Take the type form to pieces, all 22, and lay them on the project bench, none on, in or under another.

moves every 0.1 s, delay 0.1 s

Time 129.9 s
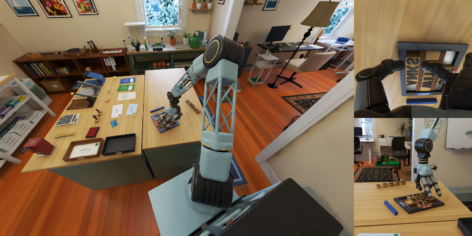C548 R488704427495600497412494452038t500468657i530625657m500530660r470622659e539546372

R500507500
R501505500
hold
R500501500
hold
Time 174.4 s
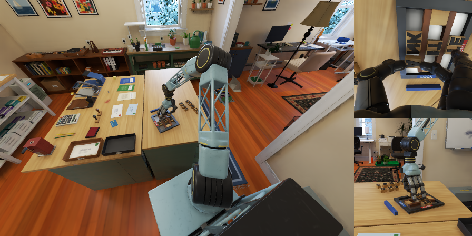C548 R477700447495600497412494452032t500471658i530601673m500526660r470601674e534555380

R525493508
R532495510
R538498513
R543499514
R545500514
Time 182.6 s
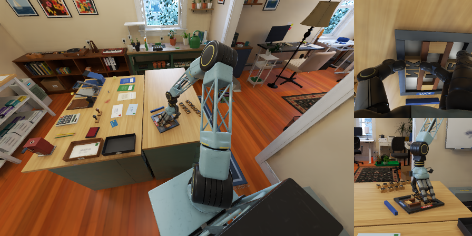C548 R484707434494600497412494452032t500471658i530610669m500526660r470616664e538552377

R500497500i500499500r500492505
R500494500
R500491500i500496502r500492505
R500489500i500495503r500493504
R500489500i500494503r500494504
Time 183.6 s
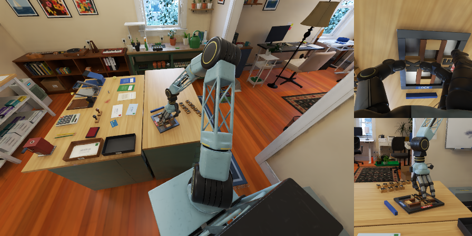C548 R484701434495600497412494452032t500471658i530601673m500526660r470601673e538548373

R507497503
R515494506
R524493510
R530495512
R537498515
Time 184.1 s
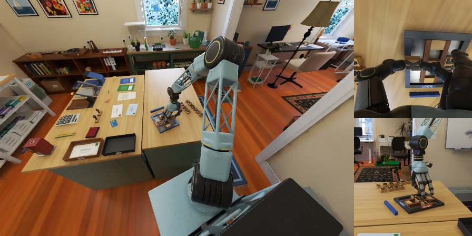C548 R489699436495600497412494452032t500471658i530601673m500526660r470601673e541547372

R542500516
R544501517
R544501518
R544501518
R543501518
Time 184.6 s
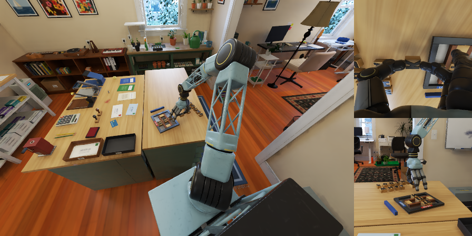C548 R510698443495600497412494452032t500471658i530601673m500526660r470601673e553550372

R539502515
R534503513
R527505511
R519508508
R510511504e508510505
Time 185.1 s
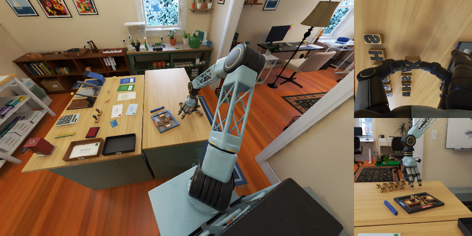C548 R529700450495600497412494452032t500471658i530601673m500526660r470601673e563554372

R503513501
R500514500
R500512500
R500509500
R500507500
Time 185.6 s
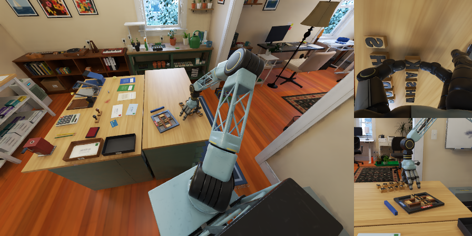C548 R531706451495600497412494452032t500471658i530601673m500526660r470601673e566558374

R500505500
R500504500
hold
hold
Rt500502499m500496498
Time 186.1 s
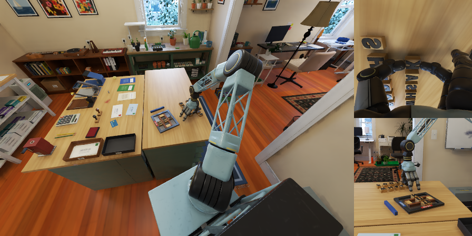C548 R531708452495600497412494452032t500471658i530601673m500526660r470601673e565560375

Rt500501500m500498500
Rt500499500m500501500
hold
Rt500498500
Rt500498500m500502500
Rt500497500m500503500
Rt500498500m500503500
Rt500499500i500512493r500512493
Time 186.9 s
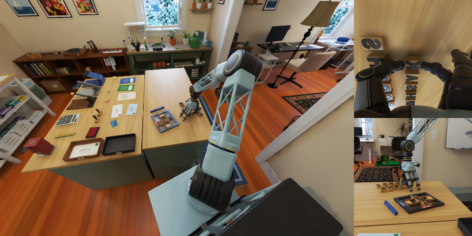C548 R531709451495600497412494452037t500468658i530601673m500528660r470601673e565560375

Ri500516490r500516490
Ri500516489r500516489
Ri500513490r500513490
Ri500509493r500509493
Ri500506495r500506495
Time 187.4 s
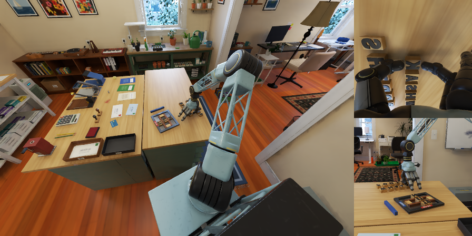C548 R531709452495600497412494452039t500468658i530620661m500530660r470620661e565560375

Ri500503497r500503497
hold
hold
R500496500
R500491500i500501500r500501500
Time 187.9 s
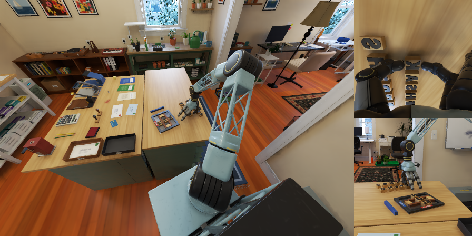C548 R531708452495600497412494452039t500468658i530624657m500530660r470624657e565560375

R500486500
R498485499
R492487497
R484489493
R474492489
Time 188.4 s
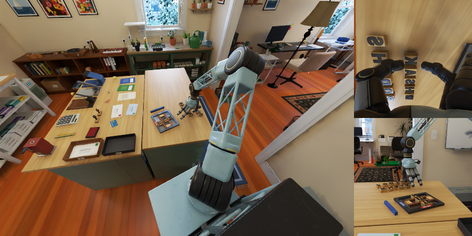C548 R529702451495600497412494452039t500468658i530625657m500530660r470625657e565556373

R466493485500500499500
R459496481
R454497478501500499500
R452499477501500499500
R451499477
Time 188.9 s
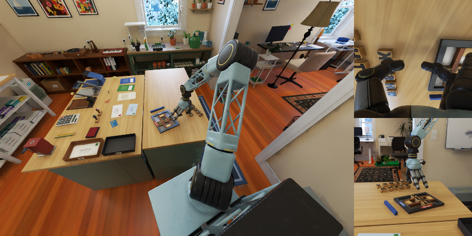C548 R511700442496600498412496452039t500468658i530625657m500530660r470625657e554550372

R451500478500500499500
R452499478500500499500
R451499478
R451499479501500499500
R451500479
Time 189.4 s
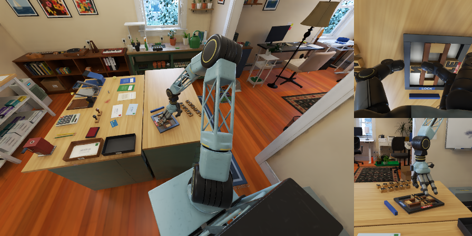C548 R486700432498600499412498452039t500468658i530625657m500530660r470625657e537545371

R452500479e469498499
R456503480500499499500
R462505482
R469507485
R477507489
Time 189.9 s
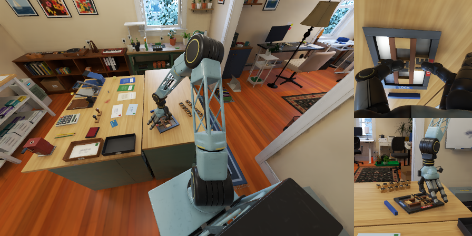C548 R464701423500600500412500452039t500468658i530625657m500530660r470625657e521544371

R488509495
R496510499
R500510500
R501509500
R500507500
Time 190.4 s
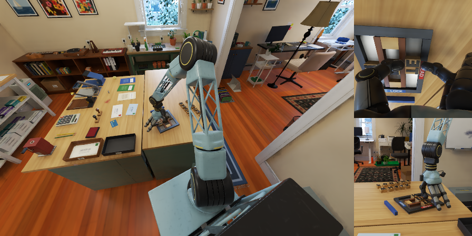C548 R459706421500600500412500452039t500468658i530625657m500530660r470625657e515547373

R500505500
hold
hold
R500501500
hold
hold
